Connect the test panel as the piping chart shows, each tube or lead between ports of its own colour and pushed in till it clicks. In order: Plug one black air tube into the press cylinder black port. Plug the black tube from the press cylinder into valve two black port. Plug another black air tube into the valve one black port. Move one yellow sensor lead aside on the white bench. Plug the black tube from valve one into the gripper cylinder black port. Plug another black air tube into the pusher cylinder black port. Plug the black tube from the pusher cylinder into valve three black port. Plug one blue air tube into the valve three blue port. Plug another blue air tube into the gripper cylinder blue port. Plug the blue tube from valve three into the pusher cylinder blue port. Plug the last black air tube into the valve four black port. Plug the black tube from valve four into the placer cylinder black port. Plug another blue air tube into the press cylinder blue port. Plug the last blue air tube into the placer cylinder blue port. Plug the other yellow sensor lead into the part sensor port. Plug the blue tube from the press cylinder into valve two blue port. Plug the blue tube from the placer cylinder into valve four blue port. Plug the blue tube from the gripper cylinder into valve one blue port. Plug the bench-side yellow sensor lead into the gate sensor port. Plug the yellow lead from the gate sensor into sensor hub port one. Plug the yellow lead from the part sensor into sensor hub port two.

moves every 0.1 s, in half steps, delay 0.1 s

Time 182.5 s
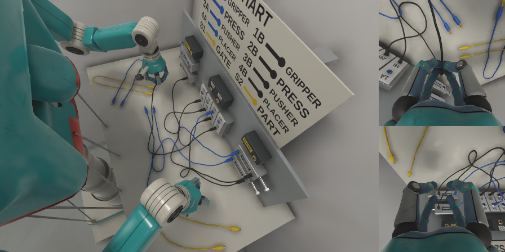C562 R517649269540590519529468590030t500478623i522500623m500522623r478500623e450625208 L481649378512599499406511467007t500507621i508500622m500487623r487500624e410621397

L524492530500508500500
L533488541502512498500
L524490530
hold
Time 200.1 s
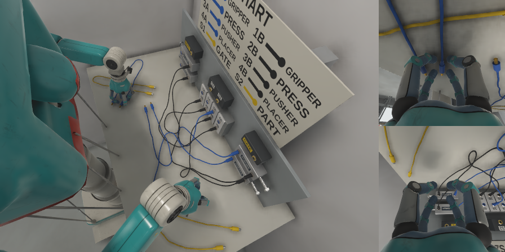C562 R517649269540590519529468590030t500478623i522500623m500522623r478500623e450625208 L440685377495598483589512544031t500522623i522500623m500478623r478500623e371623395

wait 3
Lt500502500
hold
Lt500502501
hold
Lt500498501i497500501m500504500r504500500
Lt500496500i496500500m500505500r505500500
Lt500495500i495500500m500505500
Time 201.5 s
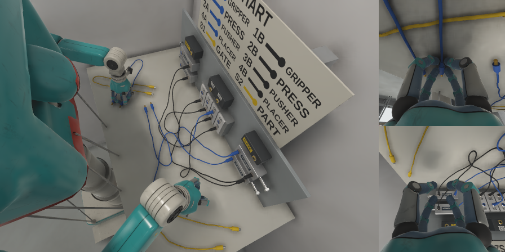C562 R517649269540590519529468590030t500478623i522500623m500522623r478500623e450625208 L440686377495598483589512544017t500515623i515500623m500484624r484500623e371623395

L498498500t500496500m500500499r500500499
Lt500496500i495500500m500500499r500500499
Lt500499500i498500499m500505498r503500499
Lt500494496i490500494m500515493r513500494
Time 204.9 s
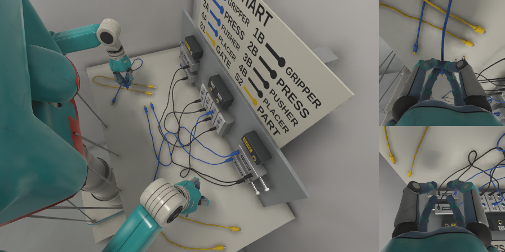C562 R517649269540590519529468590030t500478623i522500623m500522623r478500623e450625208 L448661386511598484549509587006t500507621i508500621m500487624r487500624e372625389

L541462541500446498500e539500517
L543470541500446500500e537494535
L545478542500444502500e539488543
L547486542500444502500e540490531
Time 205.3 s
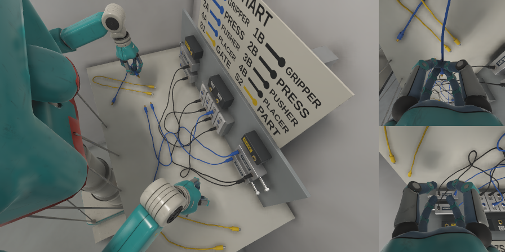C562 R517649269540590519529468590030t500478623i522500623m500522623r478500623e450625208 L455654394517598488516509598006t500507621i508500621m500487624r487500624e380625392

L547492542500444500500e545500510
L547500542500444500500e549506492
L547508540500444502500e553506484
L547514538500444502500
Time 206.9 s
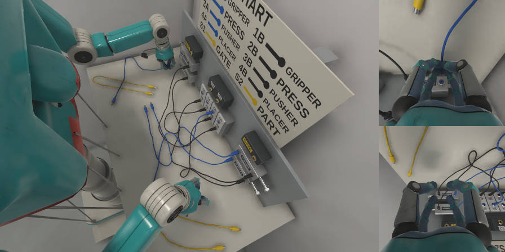C562 R517649269540590519529468590030t500478623i522500623m500522623r478500623e450625208 L488670419513599506408510538006t500507621i508500621m500487624r487500624e414623388

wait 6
L498496500
hold
hold
L498498500
L500498500
L510498505500498498500
L519496508
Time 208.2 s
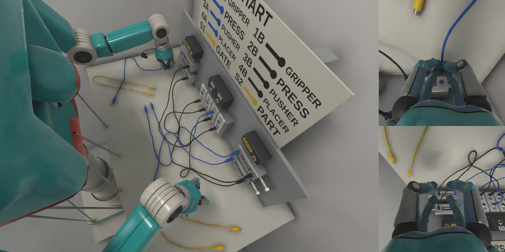C562 R517649269540590519529468590030t500478623i522500623m500522623r478500623e450625208 L488670419513599506408510538006t500507621i508500621m500487624r487500624e414623388

L525496510498500498500
L527498512
L521502510
L515502507
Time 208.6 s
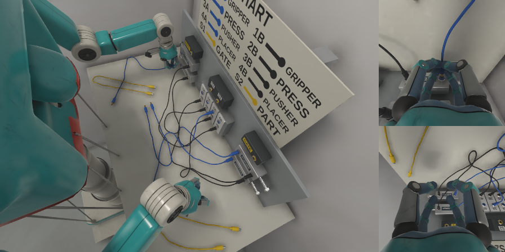C562 R517649269540590519529468590030t500478623i522500623m500522623r478500623e450625208 L493670421514599506408511537006t500507621i508500621m500487624r487500624e419621390

L512500505
L508496503
L504496502
hold
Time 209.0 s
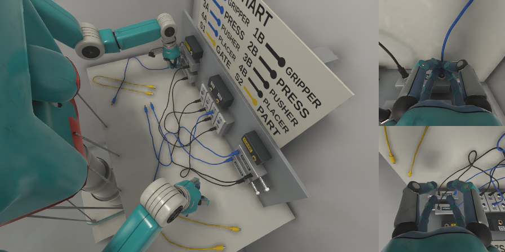C562 R517649269540590519529468590030t500478623i522500623m500522623r478500623e450625208 L496671422514599506408511537006t500507621i508500621m500487624r487500624e421619391

hold
hold
L504496502
L510494505
L513494507
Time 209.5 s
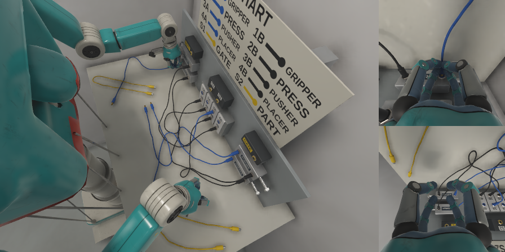C562 R517649269540590519529468590030t500478623i522500623m500522623r478500623e450625208 L496671422514599505408511537006t500507621i508500621m500487624r487500624e422619391

L517494509
L517494509
L519494510
hold
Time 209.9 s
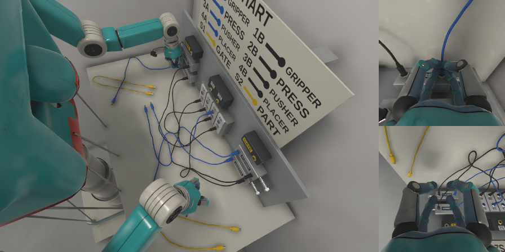C562 R517649269540590519529468590030t500478623i522500623m500522623r478500623e450625208 L497671422513599505408510537006t500507621i508500621m500488624r487500624e424617392

hold
hold
hold
L500494502
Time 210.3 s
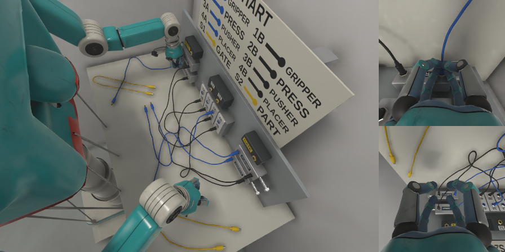C562 R517649269540590519529468590030t500478623i522500623m500522623r478500623e450625208 L498671423513599505408510537007t500507621i508500621m500487624r487500624e425617392

L492496497
L490498497
hold
hold
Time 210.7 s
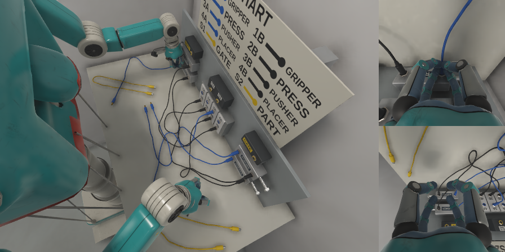C562 R517649270540590519530468590030t500478623i522500623m500522623r478500623e450625208 L498671423515599506408511537006t500507621i508500621m500487624r487500624e423618392

hold
hold
L496498500t500489493i482500487m500525483r524500484
L498498500t500497497i492500494m500514490r514500491
Lt500509501i506500500m500499497r499500497
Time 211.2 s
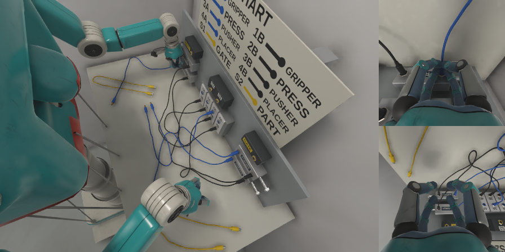C562 R517649269540590519529468590030t500478623i522500623m500522623r478500623e450625208 L498671423515599506408511537006t500507621i508500621m500487624r487500624e423618392

L494498500t500514502i513500502m500491499r492500499
L492494497t500515503i515500503m500490500r491500500
L488488495500498500500t500509502i511500502m500491501
L487474493500494498500t500503501i505500501m500496501r496500501
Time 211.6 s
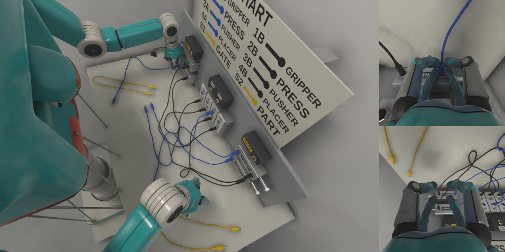C562 R517649269540590519529468590030t500478623i522500623m500522623r478500623e450625208 L498671423514599506408511537025t500519622i517500622m500482622r482500622e423618392

L485458489500488496500i501500500m500499500e487512483
L483436483502478494500t500499500m500501500e486514473
L478420474505468492500
L475416466505462490500r501500500
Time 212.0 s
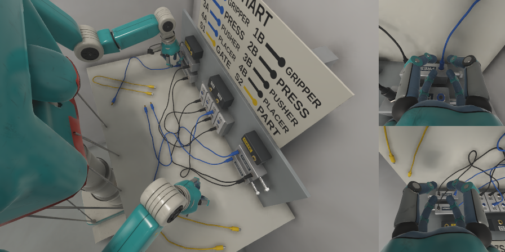C562 R517649269540590519529468590030t500478623i522500623m500522623r478500623e450625208 L494662421516598508405513528031t500522623i522500623m500478623r478500623e420620388

L473422462503458488500
L473434456499456488500
L476446454497458488500
L484468469499474492500
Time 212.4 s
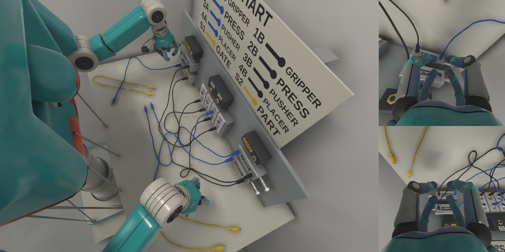C562 R517649269540590519529468590030t500478623i522500623m500522623r478500623e450625208 L489646413521597515402522499030t500522623i522500623m500478623r478500623e417624379

hold
L500498500
hold
hold
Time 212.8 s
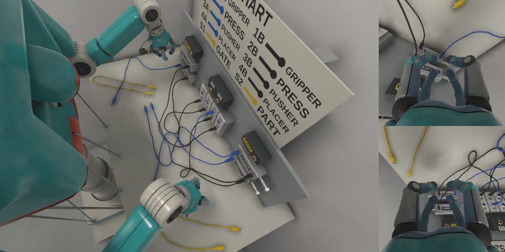C562 R517649269540590519529468590030t500478623i522500623m500522623r478500623e450625208 L487642409523596517404525487030t500522623i522500623m500478623r479500623e416625375

hold
Le495500514
Le483500543
Le475496566
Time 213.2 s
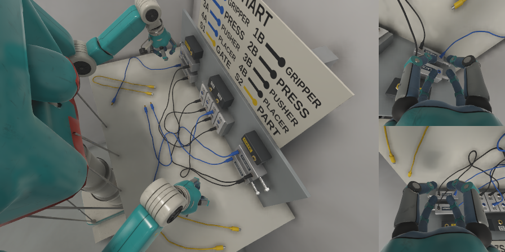C562 R517649269540590519529468590030t500478623i522500623m500522623r478500623e450625208 L487642409523596517404525487030t500522623i522500623m500478623r479500623e416625376

Le474492576
Le476486576
Le480480577
L500496500e482472575
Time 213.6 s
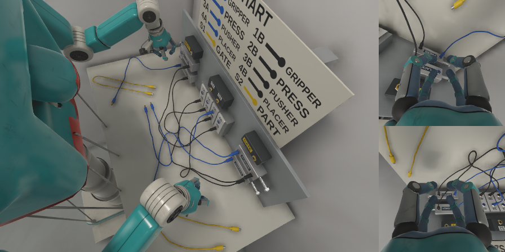C562 R517649269540590519529468590030t500478623i522500623m500522623r478500623e450625208 L487642409522596517404525488030t500522623i522500623m500478623r479500623e411623391

Le484468573
Le488462573
L498498500500500500500e490458571
Le495452568
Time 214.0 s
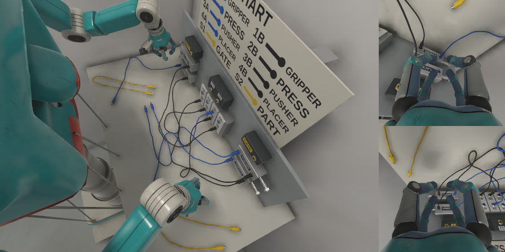C562 R517649269540590519529468590030t500478623i522500623m500522623r478500623e450625208 L487642409522596517404525488030t500522623i522500623m500478623r479500623e408616407

Le497448564
Le501444560
L500496500e506440557
Le508438553
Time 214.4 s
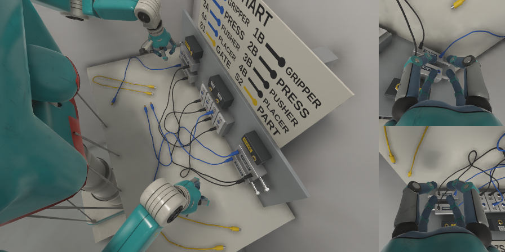C562 R517649269540590519529468590030t500478623i522500623m500522623r478500623e450625208 L487642409522596517404525487030t500522623i522500623m500478623r479500623e408605421

L500500500
hold
hold
hold
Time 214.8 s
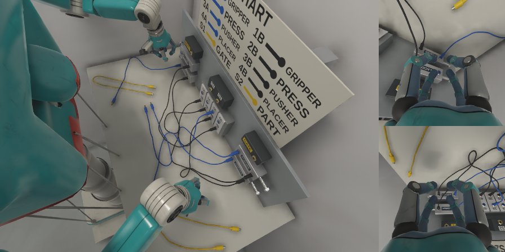C562 R517649269540590519529468590030t500478623i522500623m500522623r478500623e450625208 L487642408522596517404525487030t500522623i522500623m500478623r479500623e408603422

hold
hold
Le499516484
L500496498e497536464
L498496498e498546452
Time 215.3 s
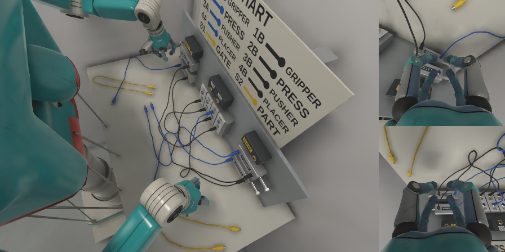C562 R517649269540590519529468590030t500478623i522500623m500522623r478500623e450625208 L487642408522596517404525488030t500522623i522500623m500478623r479500623e408605421

Le500546446
L498498500500500500500e502542444
Le503530456
hold
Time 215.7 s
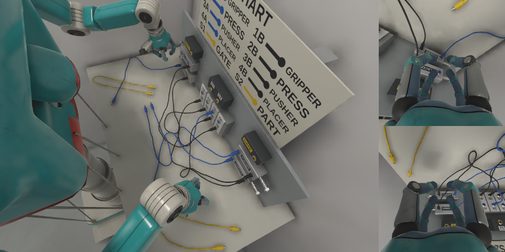C562 R517649269540590519529468590030t500478623i522500623m500522623r478500623e450625208 L487642408522596517404525488030t500522623i522500623m500478623r479500623e408614410

hold
hold
L498494500
L498492498500498498500
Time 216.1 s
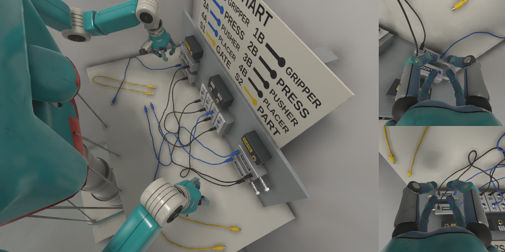C562 R517649269540590519529468590030t500478623i522500623m500522623r478500623e450625208 L487642408522596517404525488030t500522623i522500623m500478623r479500623e408616408

L495488490498490494500
L488488477495482490500
L481490462491470487500
L474494450489460487500
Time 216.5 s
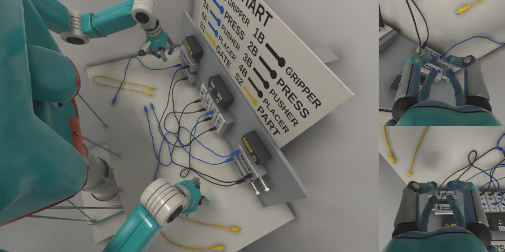C562 R517649269540590519529468590030t500478623i522500623m500522623r478500623e450625208 L486640406525595517406528480030t500522623i522500623m500478623r479500623e407617406

L471502440487458489500
L471510438485458493500
L473520438484458499500
L477528440484458503500
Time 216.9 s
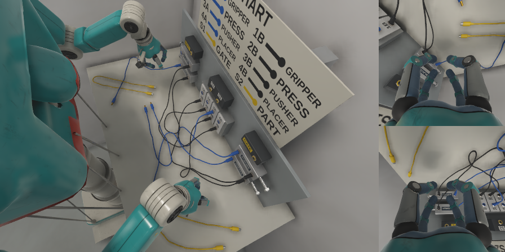C562 R517649269540590519529468590030t500478623i522500623m500522623r478500623e450625208 L480641392527595515421531447030t500522623i522500623m500478623r479500623e402624394

L478538444485460507500
L480546448485462511500
L484554453487464515500
L487562457489466517500
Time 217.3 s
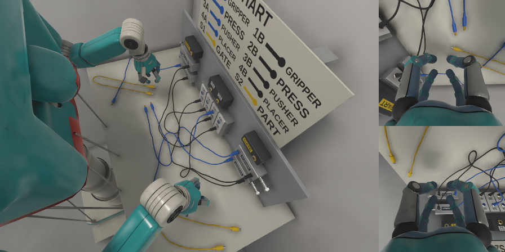C562 R517649269540590519529468590030t500478623i522500623m500522623r478500623e450625208 L475651380517598511439519423030t500522623i522500623m500478623r479500623e400628380

L491570463491468517500
L494572469491472515500
L498562480493478511500
L499550488495486510500
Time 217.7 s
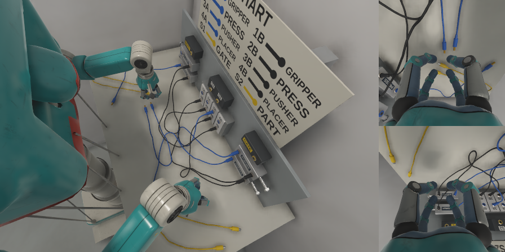C562 R517649269540590519529468590030t500478623i522500623m500522623r478500623e450625208 L473666373503600506457506410030t500522623i522500623m500478623r479500623e401629369

L500532496498492506500
L500514500
hold
hold
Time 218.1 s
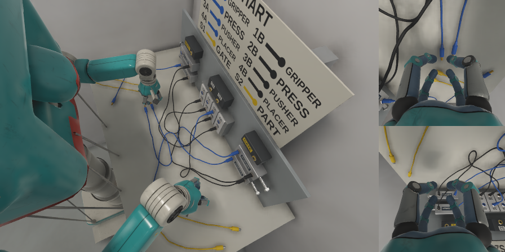C562 R517649269540590519529468590030t500478623i522500623m500522623r478500623e450625208 L473672372499600504461503408030t500522623i522500623m500478623r479500623e402629367

hold
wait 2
L502512494506500502500
L503526488512502505500
L505536486514502505500
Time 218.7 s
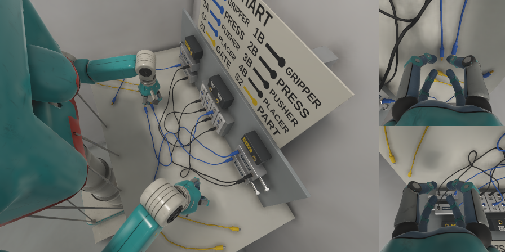C562 R517649269540590519529468590030t500478623i522500623m500522623r478500623e450625208 L473674372498600506461505408030t500522623i522500623m500478623r479500623e402629367

L505542486514502505500
L503542490510500503500
L502534494506500502500
L500522496
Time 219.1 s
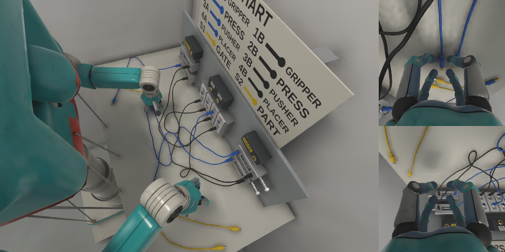C562 R517649269540590519529468590030t500478623i522500623m500522623r478500623e450625208 L474682369495599515460512409030t500522623i522500623m500478623r479500623e404629365

L500510498
L498504500
hold
hold
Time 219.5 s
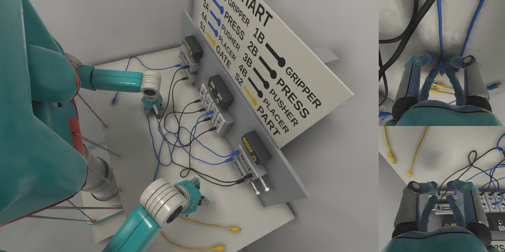C562 R517649269540590519529468590030t500478623i522500623m500522623r478500623e450625208 L474686369494599516460512409029t500521623i522500623m500478623r479500623e405628365

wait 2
Lt500496500i496500500m500505500r505500500
L500500500
Lt500496500i496500500m500505500r505500500
Lt500496500i496500500m500505500r505500500
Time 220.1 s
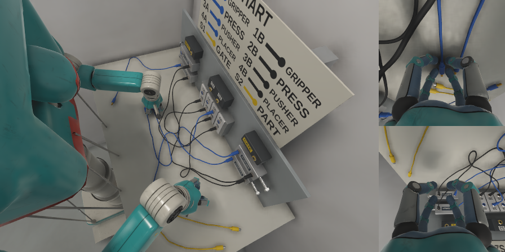C562 R517649269540590519529468590030t500478623i522500623m500522623r478500623e450625208 L474686369494599516460512409023t500518623i519500623m500481623r481500623e405628365

L498498502t500496501i496500501m500505500r505500500
Li496500501m500505500r505500500
Lt500496501i495500501m500501500r501500500
Lt500495500i494500500
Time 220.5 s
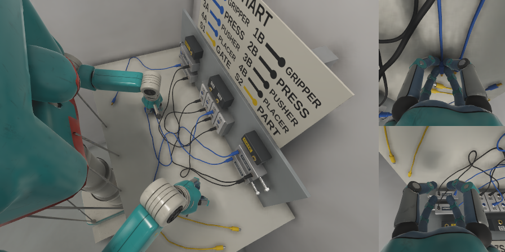C562 R517649269540590519529468590030t500478623i522500623m500522623r478500623e450625208 L474686369494599516460512409014t500513623i514500624m500486624r486500624e405628365

Lt500494499i494500499
Lt500496498i495500497m500507497r507500497
Lt500492495i488500493m500514494r514500494
Lt500491495i487500493m500514494r514500494
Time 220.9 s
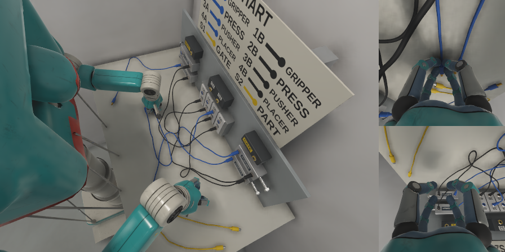C562 R517649269540590519529468590030t500478623i522500623m500522623r478500623e450625208 L474686369494599516460512409010t500510623i511500623m500486624r487500623e405628365

Lt500491495i486500493m500515493r515500493
Lt500491495i486500492m500516491r516500491
Lt500490495i485500492m500517491r517500491
Lt500490494i484500490m500519489r518500489
Lt500489494i483500490m500520489r520500489
Lt500488493i482500489m500521488r521500488
Li481500488m500522486r522500486
Lt500488492i481500487m500523485r523500485
Lt500488492i480500486m500525484r524500484
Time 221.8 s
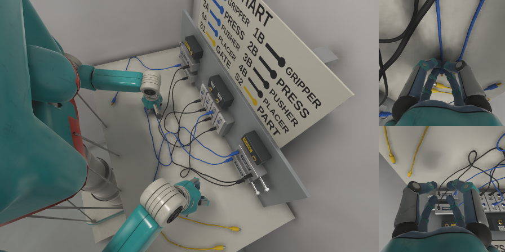C562 R517649269540590519529468590030t500478623i522500623m500522623r478500623e450625208 L474685369494599516460512409007t500506622i508500622m500486624r487500624e405628365

Lt500487491i479500485m500526483r525500483
hold
hold
L500494500
L500482500500502498500
